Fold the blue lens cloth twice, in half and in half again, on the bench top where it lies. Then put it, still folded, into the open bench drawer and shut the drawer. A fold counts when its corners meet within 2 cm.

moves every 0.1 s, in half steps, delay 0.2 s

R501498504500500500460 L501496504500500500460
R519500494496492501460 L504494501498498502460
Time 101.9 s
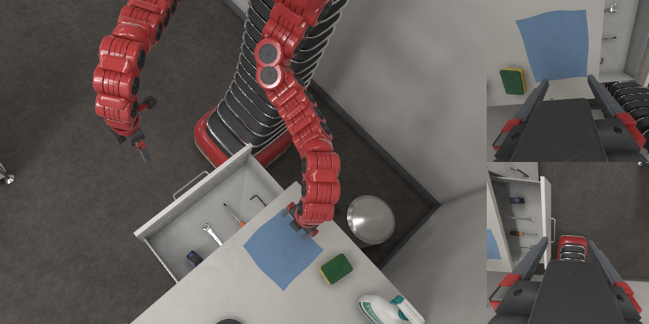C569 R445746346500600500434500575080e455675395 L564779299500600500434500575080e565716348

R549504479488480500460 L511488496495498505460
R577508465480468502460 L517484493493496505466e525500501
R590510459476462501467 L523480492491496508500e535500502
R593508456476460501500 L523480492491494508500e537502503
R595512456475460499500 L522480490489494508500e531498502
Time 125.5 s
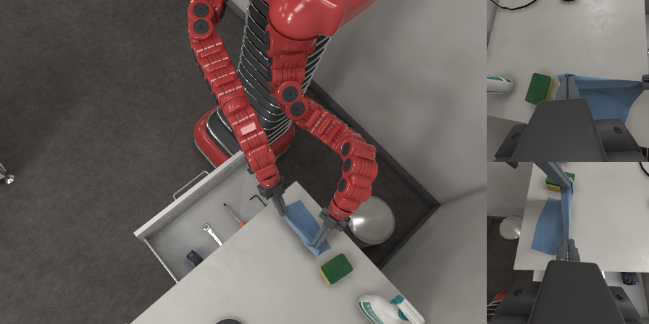C569 R558790310542575448422500437002e510739392 L582787284473580446423516562002e604757365

L498496498500500500500
hold
hold
hold
R498498502500500498500
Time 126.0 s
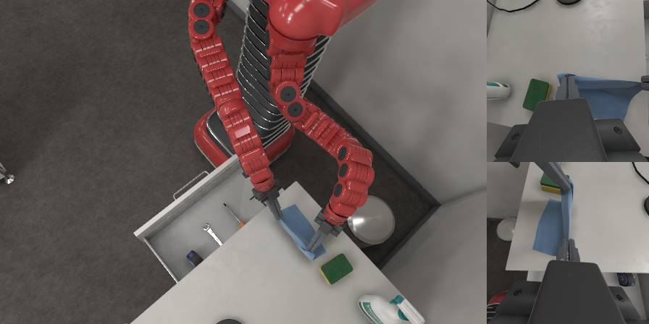C569 R555790307542573447422500437002e507740390 L579787282472580447423514562002e600757361

L501496504500500502500
L502494502
R501496504
hold
hold
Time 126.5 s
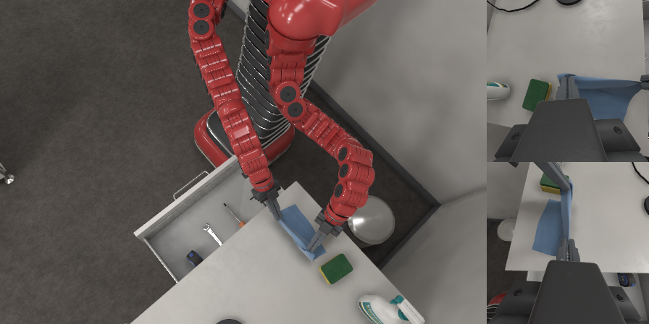C569 R555790307543573447422500437002e507740390 L579787282472580447423514562002e600757361

hold
R515510514500506502500 L505512503510506498500
R530522521502512502500 L509530504520514496500
R544530528503514504500 L511542504528518495500
R546532530503516504500 L514546508528520495500
R542530529503514504500 L514542510526518495500
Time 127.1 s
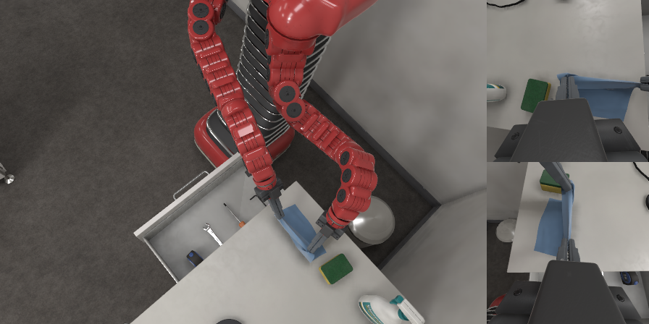C569 R558792309540574446420500441002e509741391 L580790282469583454426510567002e599756358

R540530529502512502500 L517540513522516496500
R540530527 L521536514515510495500
R540530527 L528530517
R537528526 L532526518
R535526524 L534526520
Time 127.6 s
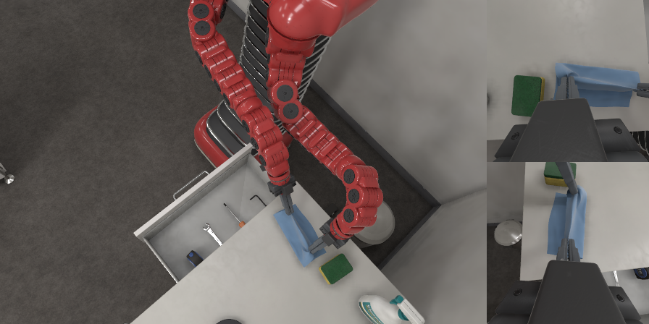C569 R567799314535575444415500447002e517743395 L583800283467590472435500576002e595753348

R528524521 L528526519
R522522518 L521524516
R509520515 L509522515
R500518512 L502518512
R494516509 L498516513
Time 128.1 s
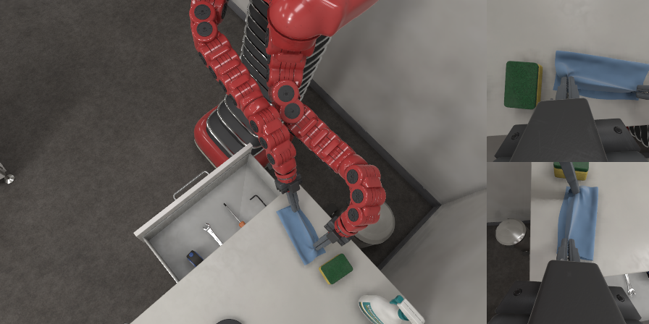C569 R573806318534575444415500447002e522746398 L589806286468591473435500576002e597756351

R491516508 L496516511
L498510509
hold
L500502502
hold
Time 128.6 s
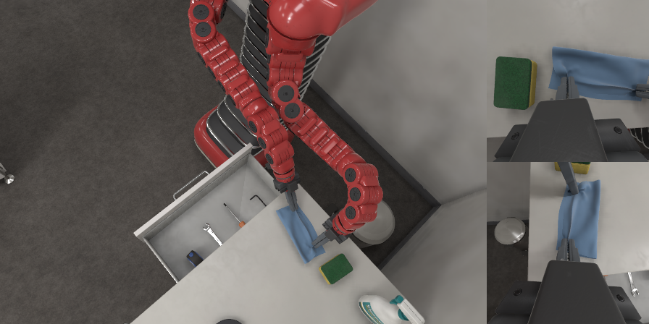C569 R573809319535575444415500447002e521749399 L589809288468591472435500576002e598760353

hold
R499492504508502488500
R501480506516502477500
R503474507520500468500
R510472510522498465500
R515482514522498465500
R517486513520500466500
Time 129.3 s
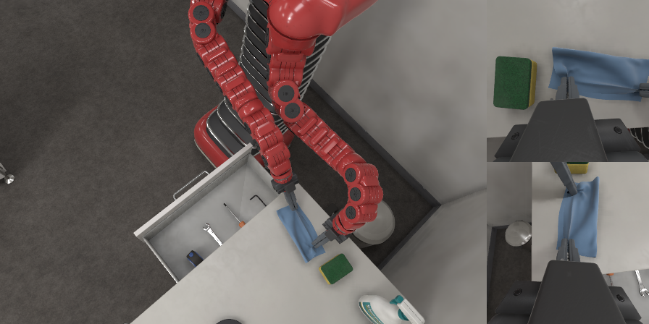C569 R573807319542575449415512449002e518750398 L589809288468591472435500576002e598760353

R510496508515500473500
R503506507509500484500
R497512505503500495500
R494516501497500507500
R492516500491500516500
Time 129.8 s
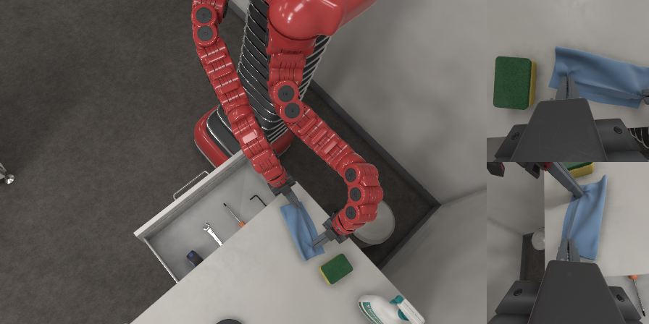C569 R575805321558570458421537452002e514754395 L589809288468591472435500576002e598760353

R492514500486500525500
R494508499481500530500
R498504500478500535500
R498502500478500537500
R496502501478500535500
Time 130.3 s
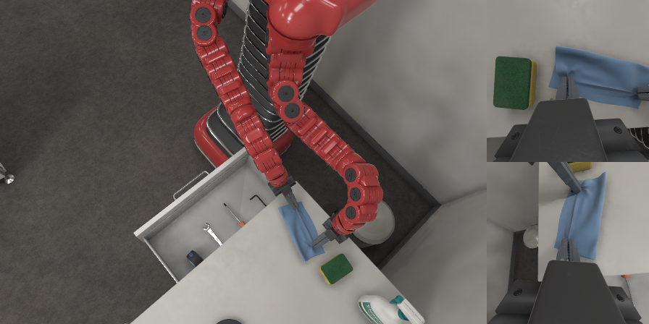C569 R574809320550573454417525449002e516753396 L589809288468591472435500576002e598760353

R498502502484500525500
hold
hold
hold
R496488501510502488500
